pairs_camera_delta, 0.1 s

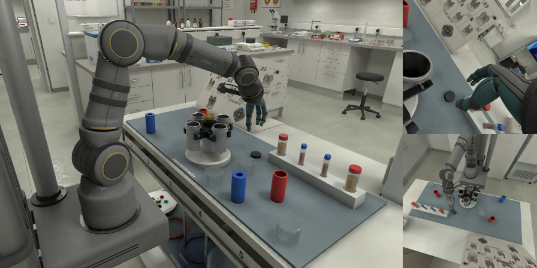R 168 -30 874, -1 91 41, 65 -31 70, 47, tips 13 10 105, 18 70 106, 3 70 105. Base. Camera 462, 1 -91 -42

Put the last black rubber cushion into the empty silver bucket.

position x=+9 y=+19 z=+13 rotation rx=+0.4 ry=-9.4 rz=-4.7 grip=+1 thumb thumb_x=+0 thumb_y=+0 thumb_z=+0 index index_x=+0 index_y=+0 index_z=+0 middle middle_x=+0 middle_y=+0 middle_z=+0 | base forward=+0 left=+0 turn_left=+0.0
